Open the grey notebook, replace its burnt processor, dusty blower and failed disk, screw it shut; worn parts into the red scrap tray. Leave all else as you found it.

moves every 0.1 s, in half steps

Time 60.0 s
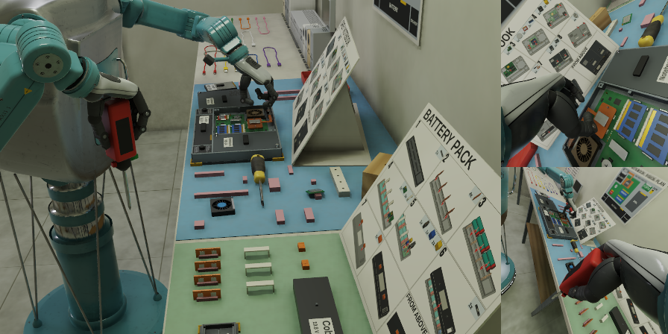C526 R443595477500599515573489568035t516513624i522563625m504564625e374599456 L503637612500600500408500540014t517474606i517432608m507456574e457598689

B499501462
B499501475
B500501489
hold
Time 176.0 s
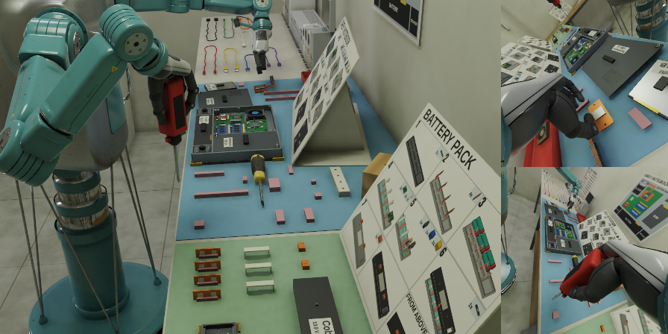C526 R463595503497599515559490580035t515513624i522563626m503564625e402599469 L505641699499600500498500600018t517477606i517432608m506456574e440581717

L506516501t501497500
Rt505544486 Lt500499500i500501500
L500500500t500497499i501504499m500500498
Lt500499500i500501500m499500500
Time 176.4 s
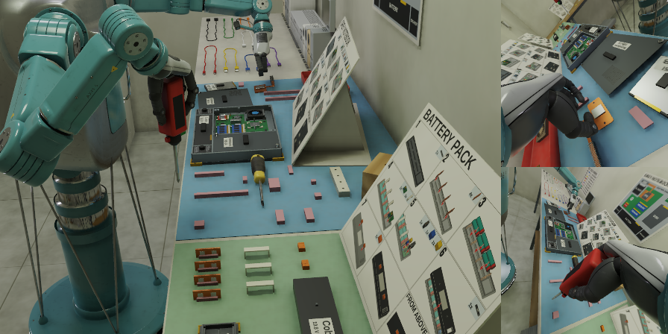C526 R463595503497599515559490580035t515513624i522563626m503564625e402599469 L506643699500600500496500600014t517475606i518434607m506456574e440581717

Lt500496499i500503499m500500499
Lt500499501i499498501m500500501
hold
hold
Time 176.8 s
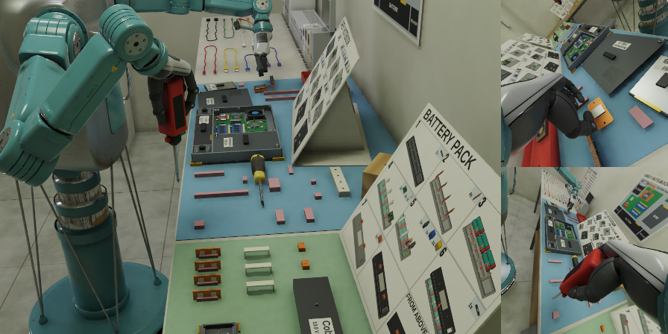C526 R463595503497599515559490580035t515513624i522563626m503564625e402599469 L506643699500600500496500600012t517473607i517433608m506457574e440581717

L500520497501500494500i500499500
L498538494502500489500
L498542494500502487500
L500534497500502490500
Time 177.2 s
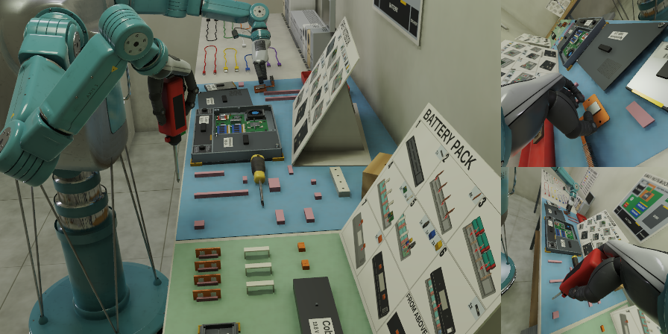C526 R463595503497599515559490580035t516513624i522563626m503564625e402599469 L506650698507600500497500600013t517473607i517433608m506456574e438584718

L502526499501500494500
L503520500
L503516500
L501516502
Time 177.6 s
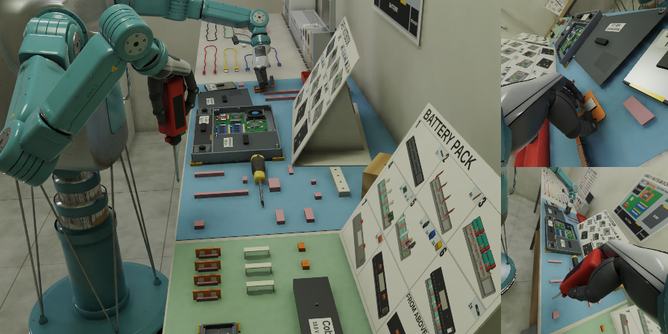C526 R463595503497599515559490580035t515513624i522563626m503564625e402599469 L507654698509600501496499600013t517473607i517433608m506456574e438586717

hold
L500504500
Lt500497500i500503500
Lt500495499i500505500
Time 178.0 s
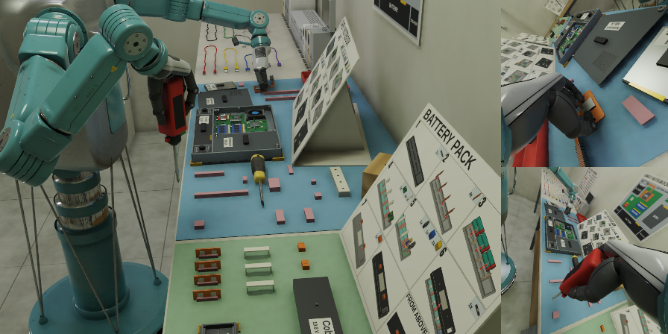C526 R463595503497599515559490580035t516513624i522563626m503564625e402599469 L507655698509600501496500600011t517472607i517434607m506456574e438587717

Lt500495500
Lt500501500i500505501
Li500501500
L500504503t501497498i501504498m500500499
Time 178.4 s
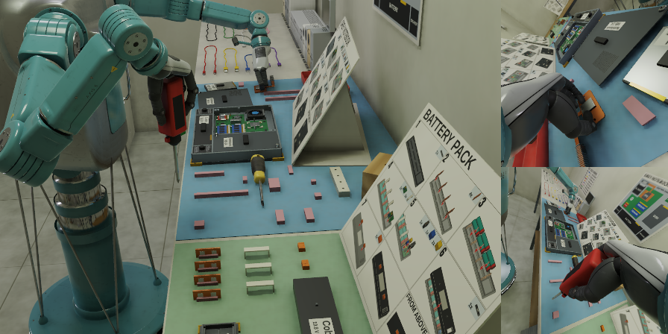C526 R463595503497599515559490580035t515513624i522563626m503564625e402599469 L507655698509600501496500600010t517472607i518437607m506457574e438587717

Lt501491496i501507496m500500497
Lt501489495i502509495
Lt501490496m500500497
Lt501489495i502511495m500500497
L498502501m500500497
